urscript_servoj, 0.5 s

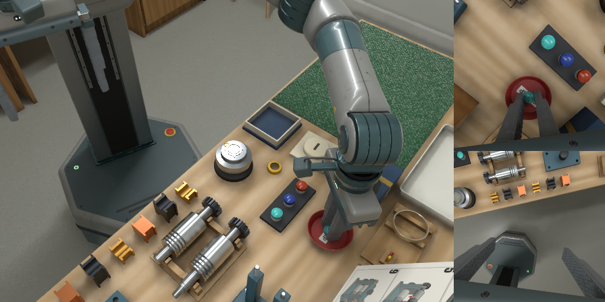R joints 107 34 -82 113 -70 100 -98, 506 -131 268, 0 0 -100, 0 -100 0, 128. L joints 82 19 -79 46 -101 90 98, 803 229 20, 0 0 -100, -95 32 0, 20. Torso joints 678. Base. Camera 1026 -111 698, -55 29 -78, 47 88 0
servoj([1.8692, 0.5944, -1.4257, 1.9795, -1.2174, 1.7513, -1.7058]) # right
rq_move(0) # right
servoj([1.4229, 0.3338, -1.3830, 0.8037, -1.7679, 1.5690, 1.7019]) # left
rq_move(214) # left
set_torso([0.678])
set_base([0.000, 0.000, 0.0000])

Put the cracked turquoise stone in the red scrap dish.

servoj([1.4224, 0.3347, -1.3830, 0.8055, -1.7675, 1.5700, 1.7028]) # left
rq_move(193) # left
set_base([0.000, 0.000, 0.0002])
